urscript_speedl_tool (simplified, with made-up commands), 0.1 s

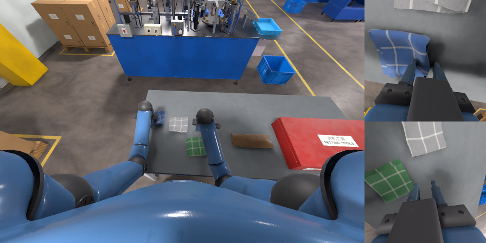R 104 667 381, 1 95 32, 12 -32 94, 32. L -208 764 454, 1 100 9, -8 9 -99, 44. Base. Head 0 58. Camera 1582, 0 85 53, 100 0 0

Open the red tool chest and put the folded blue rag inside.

right: speedl(in_tool([0.000, 0.000, 0.000, 0.00, 0.00, 0.00]), a=5)
right: rq_move(168)
left: speedl(in_tool([0.000, 0.000, 0.011, 0.00, 0.00, 0.00]), a=5)
left: rq_move(135)
set_base([0.000, 0.000, 0.00])
set_head([0.00, 0.00])
